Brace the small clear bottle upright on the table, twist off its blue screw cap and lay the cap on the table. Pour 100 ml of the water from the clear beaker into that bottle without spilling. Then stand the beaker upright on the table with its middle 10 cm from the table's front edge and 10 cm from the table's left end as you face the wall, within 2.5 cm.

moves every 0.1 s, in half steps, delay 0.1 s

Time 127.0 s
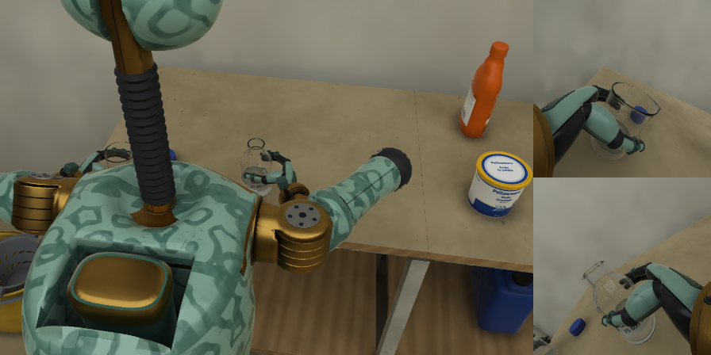C545 R503698459415518550550500586061t511504604i518577605m503578606e557649404 L424713473593532520521499402072t513502604i520417605m506417606e379661405

R594498467502520501500 L450492487i500496499
R594498467500520500500 L432488482
R595498465500520500500 L428478481t500499500
R597498466502520501500 L436468482
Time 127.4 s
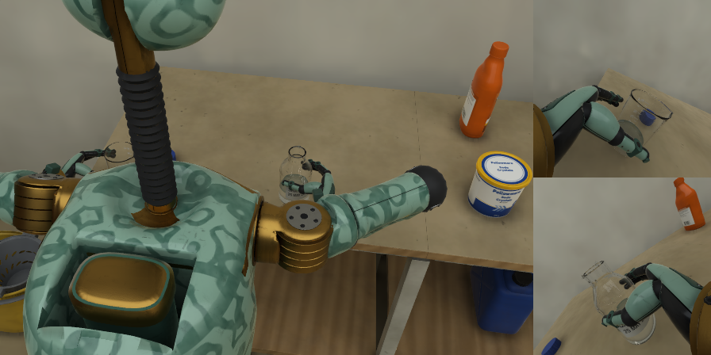C545 R525698453423518561562500578061t511504604i518577605m503578606e567647391 L414711471593532520521499402081t513511603i520413605m506411606e377658403

R598498469502520501500 L456472487
R598500469500520500500 L475480491
R596500468500520500500 L491490497
R596498468500520500500 L498496499
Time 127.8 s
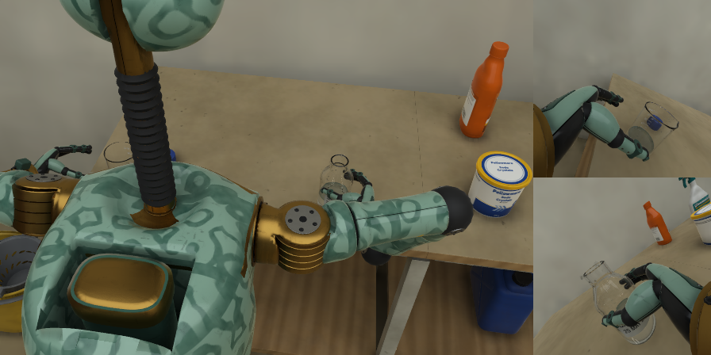C545 R546698446433518572573500568061t511504604i518577605m503578606e573645378 L403705468593532520521499402081t513510603i520413605m506411606e374654400

R596496468500520500500t508552482m500479497 L501498498
R594498467500520500500
R592498467500520500500
R587500469500518500500
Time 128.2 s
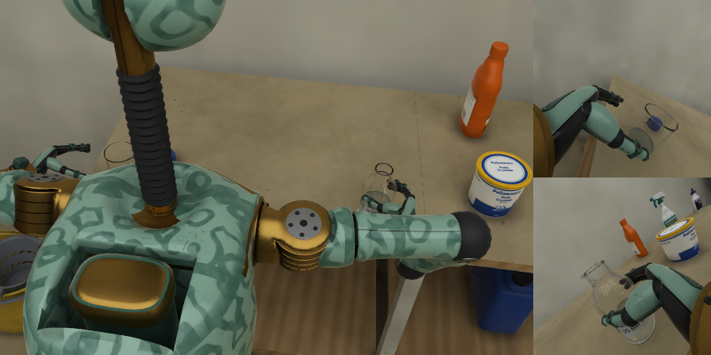C545 R567698440444518581582500557061t513504605i518577605m503578606e574645366 L403705468593532520521499402081t513510603i520413605m506411606e374654400

R575508473500516500500
R560518479501514498500
R538528488501510498500
R517532495
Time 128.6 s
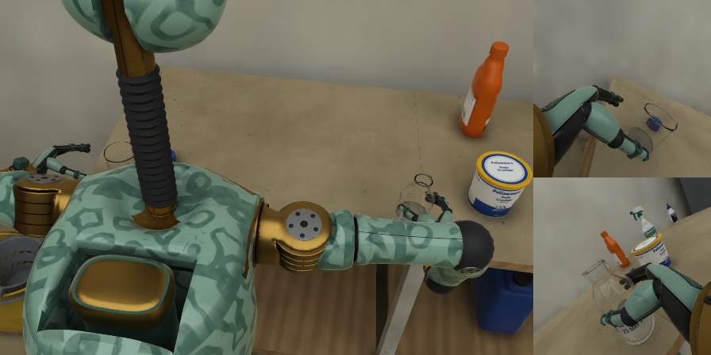C545 R585700435454518587588500547060t513504605i518577605m502578606e574646366 L403705468593532520521499402081t513510603i520412605m506411606e374654400

R503526497
R499516497
R497506497
hold
